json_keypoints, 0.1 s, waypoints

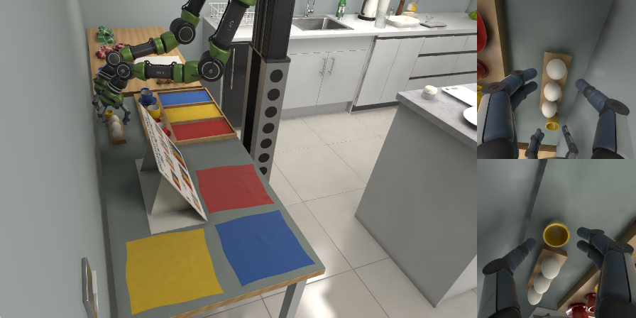R 636 -91 863, 0 0 -100, -82 -57 0, 63, tips 0 -41 146, 12 39 147, -12 40 147. L 597 103 898, 0 0 -100, 98 17 0, 59, tips 0 39 146, 12 -38 147, -12 -37 147. Base. Camera 504 1455 1685, -27 -76 -60, -96 28 8
{"right": {"points": [636.1, -91.1, 983.5, 670.2, -67.5, 863.4, 601.6, -115.0, 863.6], "thumb": [0.0, -41.0, 145.7], "index": [11.5, 39.2, 146.6], "middle": [-11.5, 39.9, 147.2]}, "left": {"points": [596.8, 102.6, 1017.8, 635.9, 109.9, 897.9, 557.9, 96.2, 897.8], "thumb": [0.0, 38.8, 145.5], "index": [11.5, -37.7, 146.7], "middle": [-11.5, -37.4, 146.8]}, "base": [0.0, 0.0, 0.000]}

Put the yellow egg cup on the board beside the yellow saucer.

{"right": {"points": [637.2, -91.3, 968.8, 670.1, -67.3, 848.6, 602.2, -115.1, 849.1], "thumb": [0.0, -40.6, 145.6], "index": [11.5, 40.4, 146.6], "middle": [-11.5, 39.9, 146.2]}, "left": {"points": [597.0, 103.5, 1018.3, 636.1, 110.9, 898.4, 558.1, 97.1, 898.3], "thumb": [0.0, 39.0, 145.6], "index": [11.5, -37.6, 146.8], "middle": [-11.5, -38.3, 146.9]}, "base": [-0.6, 0.0, 0.000]}
